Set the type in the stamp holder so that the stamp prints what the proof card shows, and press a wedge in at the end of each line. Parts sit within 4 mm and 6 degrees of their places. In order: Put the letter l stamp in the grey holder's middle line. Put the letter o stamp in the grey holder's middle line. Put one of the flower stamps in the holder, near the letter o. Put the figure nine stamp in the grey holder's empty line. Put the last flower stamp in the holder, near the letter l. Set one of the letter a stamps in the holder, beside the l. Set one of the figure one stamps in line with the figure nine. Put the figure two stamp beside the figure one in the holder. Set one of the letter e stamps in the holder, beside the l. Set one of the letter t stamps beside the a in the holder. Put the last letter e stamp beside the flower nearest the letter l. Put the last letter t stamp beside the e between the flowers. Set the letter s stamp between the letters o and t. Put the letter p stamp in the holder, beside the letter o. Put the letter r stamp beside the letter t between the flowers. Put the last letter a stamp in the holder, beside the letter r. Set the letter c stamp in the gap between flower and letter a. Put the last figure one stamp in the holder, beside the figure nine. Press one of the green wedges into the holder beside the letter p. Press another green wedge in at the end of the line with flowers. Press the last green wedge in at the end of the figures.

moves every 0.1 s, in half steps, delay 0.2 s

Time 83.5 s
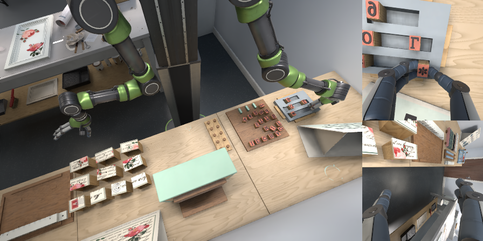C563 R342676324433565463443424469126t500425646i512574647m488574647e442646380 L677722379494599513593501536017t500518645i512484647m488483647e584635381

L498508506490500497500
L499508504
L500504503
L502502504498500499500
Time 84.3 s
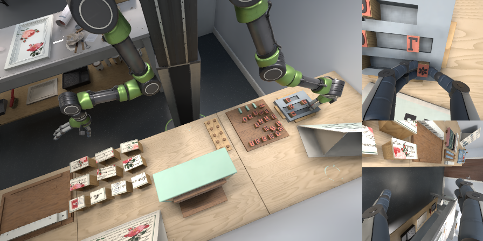C563 R341676324433565463443424469126t500425646i512574647m488574647e442646380 L677723380497600506593501536017t500518645i512484647m488483647e583636383

Lt500498499i500502499m500502499
Lt500501500i500499500m500499500
Lt500502500i500498500m500498500
Lt500503500i500497500m500496500
hold
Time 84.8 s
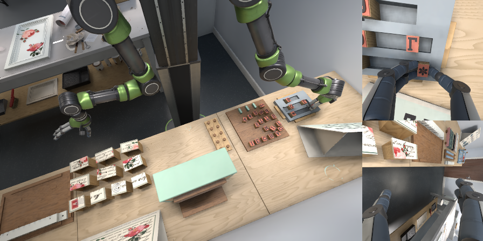C563 R342676324433565463443424469126t500425646i512574647m488574647e442646380 L677723380497600506593501536020t500520645i512482647m488482646e583636383

Li500498500
hold
Lt500502500m500498501
Lm500498501
Lm500497501
hold
Lt500499500
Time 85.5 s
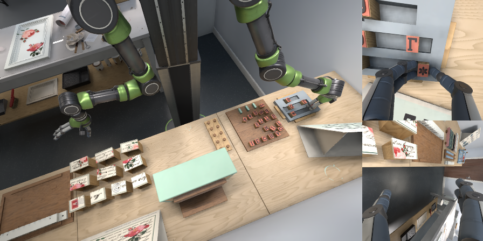C563 R342676324433565463443424469126t500425646i512574647m488574647e442646380 L677723380497600506593501536025t500522645i512480647m488480646e583636383

hold
Lm500497501
L497494500
L496484502
L496472502t500499500m500497501
L497460500i500499500m500499500
L490458499500498500500m500501500
L474466496500494500500t500500501
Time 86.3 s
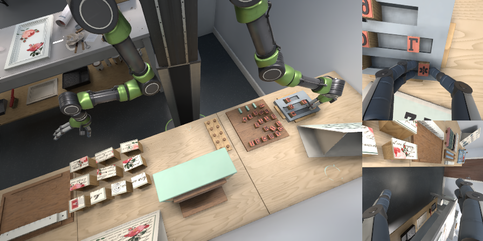C563 R342676324433565463443424469126t500425646i512574647m488574647e442646380 L677721380497600506593501536026t500522645i512480647m488477647e581637383

L450480494500486500500t500504501i500497500m500499500
L425488489498478499500t500504500
L399496486497472500500
L381498483497468500500
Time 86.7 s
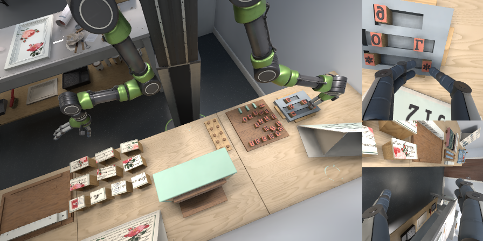C563 R342676324433564463443424469126t500425646i512574647m488574647e442646380 L671716379497600505591501541029t500524646i512477647m488477647e574640383

L368498483499466502500
L364498482500464500500
L362498480500462500500
L362498480500462500500
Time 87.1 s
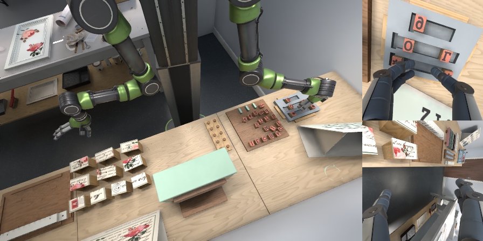C563 R341676324433565463443424469126t500425646i512574647m488574647e442646380 L654716377496600504584501555031t500525645i512476647m488477647e556646385

L363498479499462502500
L363500479497462500500
L362500478497462500500
L361500479497462500500
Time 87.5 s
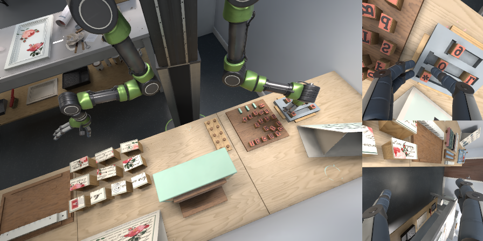C563 R341676324433565463443424469126t500425646i512574647m488574647e442646380 L632716373496600503570501571031t500525645i512476647m488477647e540648388

L361500479499464502500
L363500479499464502500
L366502479499464502500
L365500480499462502500
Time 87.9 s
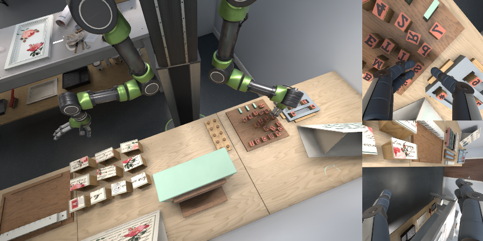C563 R341676324433565463443424469126t500425646i512574647m488574647e442646380 L610716369497600501554501584031t500525645i512476647m488477647e526647396

L368502480499464502500
L373502479499464502500
L389504480497470500500
L411508485499476502500
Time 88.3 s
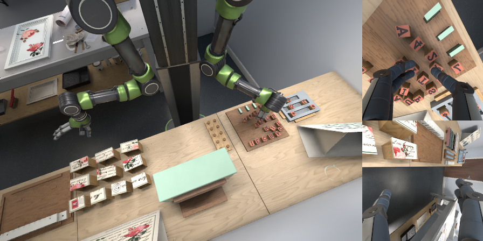C563 R341676324433565463443424469126t500425646i512574647m488574647e442646380 L587716365497600500534501594031t500525645i512476647m488477647e519644406

L437510491499482502500
L464510496
L483508499
hold
